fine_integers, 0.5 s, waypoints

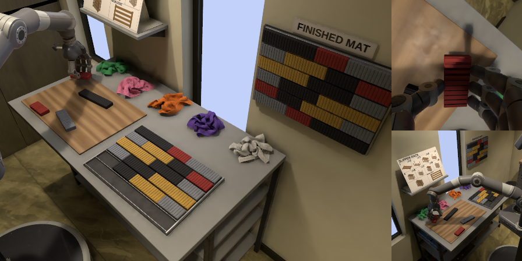R 593 541 78, 7 6 -100, 71 70 9, 39, tips 0 -32 175, 30 30 178, 0 30 178, -30 31 178. Base. Camera 292 -976 955, 42 62 -66, 83 -55 1
59300,54075,7795,11974,28629,1314,3881,0,-3167,17522,3034,3026,17769,0,3044,17779,-3034,3066,17773,0,0,0

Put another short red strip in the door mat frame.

56490,38603,9963,13462,27718,1867,2422,0,-912,16761,3034,1755,17456,0,1664,17381,-3034,1790,17464,-3,0,-1
